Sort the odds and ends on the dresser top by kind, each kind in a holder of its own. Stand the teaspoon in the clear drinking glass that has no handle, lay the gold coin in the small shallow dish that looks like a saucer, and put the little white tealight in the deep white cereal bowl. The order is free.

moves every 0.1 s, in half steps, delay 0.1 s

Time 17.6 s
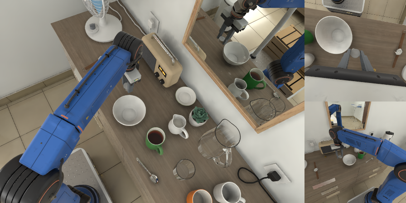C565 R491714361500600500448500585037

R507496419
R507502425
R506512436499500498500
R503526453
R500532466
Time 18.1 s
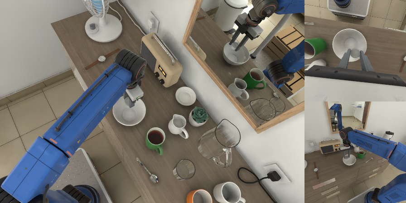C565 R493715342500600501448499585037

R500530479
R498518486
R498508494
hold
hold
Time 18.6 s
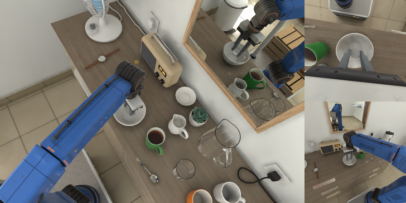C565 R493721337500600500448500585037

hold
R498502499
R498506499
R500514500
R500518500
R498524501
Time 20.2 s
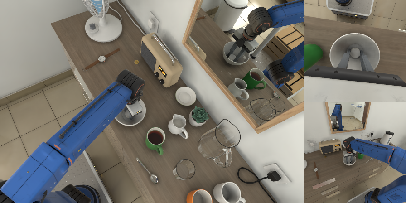C565 R494734337500600500448500585037

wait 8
R498498501
hold
hold
R498486501
R498470501
R498446501
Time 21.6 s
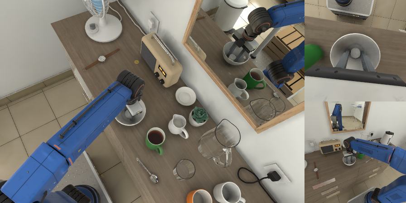C565 R494734337500600500448500585043

R499430502
R500428506
R500436508
R500452508
R500468506
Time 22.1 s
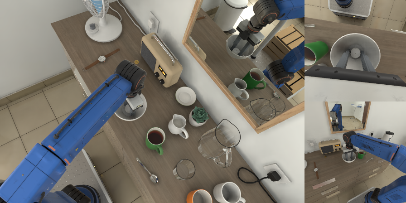C565 R494720338500600500448500585043

R499482504
hold
hold
hold
R499494511
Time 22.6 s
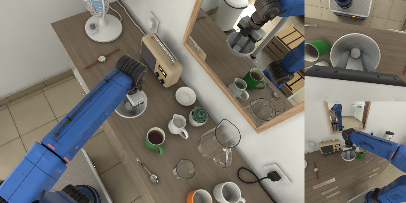C565 R494716339500600500448500585043

R502492527501500498500
R502490548503500497500
R501488560503500495500
R504488576503500495500
R505490588504500493500
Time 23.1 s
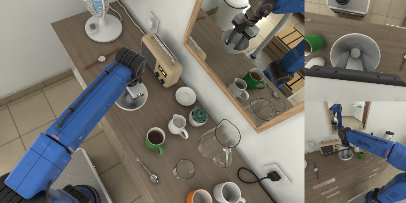C565 R495715349502600501448500585043

R505492594506500492500
R503492595507500494497
R501494596505500494500
R500500598505500494500
R500506598504500493508
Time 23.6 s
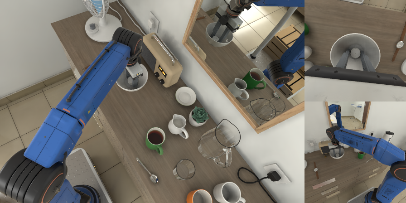C565 R496714373508600505448500585040

R502514598507500494500
R503518595507500494500
R506520590505500494497
R509524587503498495500
R513528586503500497500
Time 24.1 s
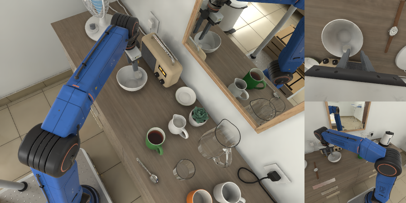C565 R497719397513599507448501585041

R518536580503500497500
R519544572
R519548549
R518542524
R512530507
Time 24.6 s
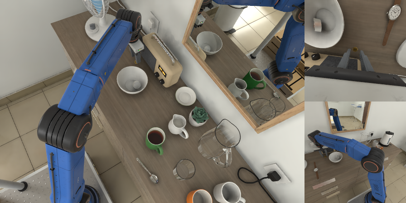C565 R502730415514599508448501585037

R507520502502500499500
R502508501
hold
hold
hold
hold
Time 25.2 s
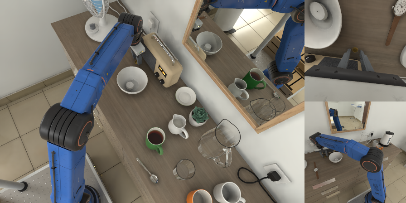C565 R503734415515598509448500585037

hold
R501496496
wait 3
R499496498500500500497
R499498498
R499502498
R499504498500500500497
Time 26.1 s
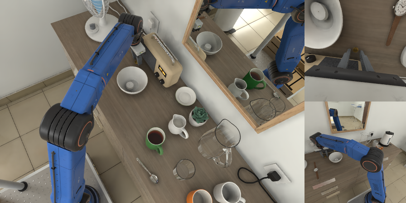C565 R503734415515599509448500585034

R500504500
R500502500501500502500
R499502498
hold
hold
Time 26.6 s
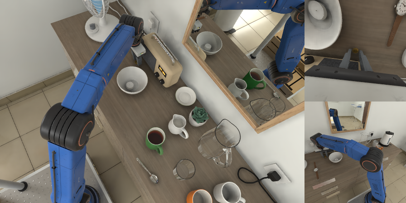C565 R504736415514599509448500585031

R499498498
R499498498500500500497
hold
hold
R499498498500500500496
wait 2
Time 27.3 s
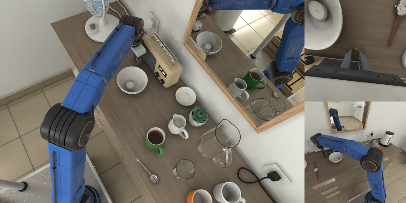C565 R504736415514599509448500585027

R498498501500500500497
hold
hold
R499498498500500500497
hold
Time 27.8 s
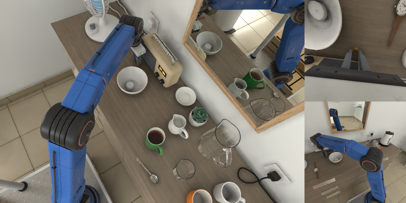C565 R504736415514599508448500585023

hold
R499498498500500500496
R499498498500500500509
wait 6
R499496498
R499492498
R499488498
R498484499
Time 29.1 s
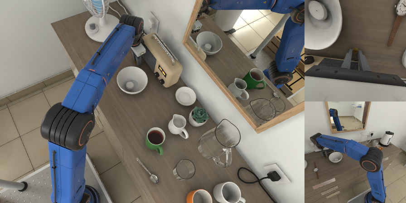C565 R504736415514599508447500585023

R497482497
R497480497
R497482497
R495484497
R497488497
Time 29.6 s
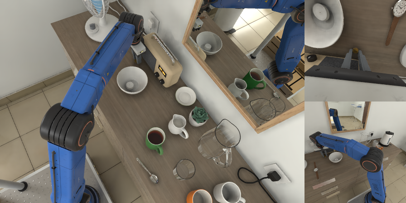C565 R503733415514599508448500585023

R497490497
R499494498
hold
hold
hold
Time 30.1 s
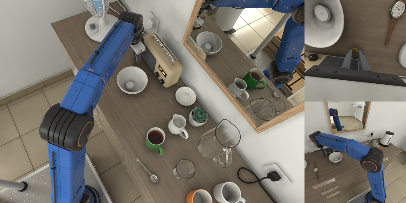C565 R503731415514599508448500585023

R497484497
R496472493
R495456485
R499448477
R504440470
R508442462
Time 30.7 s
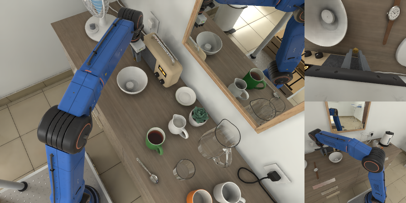C565 R502724412514599508447500585023

R514448450
R522456439
R528464433
R531474430
R536484431
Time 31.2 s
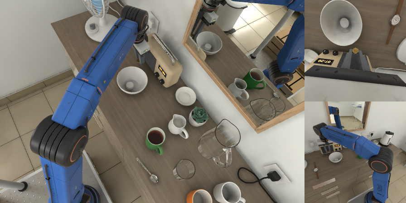C565 R507713400514599509447500585023

R538492432
R541496434
R543498433499500498500
R544498431
R545498433501500498500
